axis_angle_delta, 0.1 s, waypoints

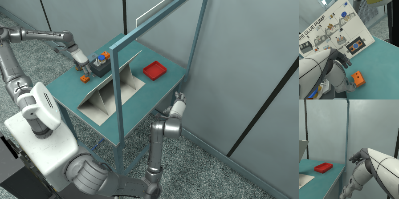R 644 -167 165, 34 63 -70, 89 2 45, 104, tips 9 -10 133, 25 112 135, 7 113 135, -11 113 131. L 474 407 82, 0 0 -100, -11 99 0, 57, tips 13 -14 134, 26 -87 135, 7 -87 135, -11 -43 71. Base. Camera -19 -591 1220, 45 39 -80, 70 -71 5

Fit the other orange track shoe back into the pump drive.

right position: 0.0 0.0 0.0; thumb: 0.0 0.0 0.0; index: 0.0 0.0 0.0; ring: 0.0 0.0 0.0
left position: 0.0 0.0 -1.8; rotation: -0.43 0.19 -0.88 0.1; gripper: 5.7; index: 0.0 0.0 0.0; middle: 0.0 0.0 0.0; ring: 0.0 0.0 -0.1
base: 0.0 0.0 0.0
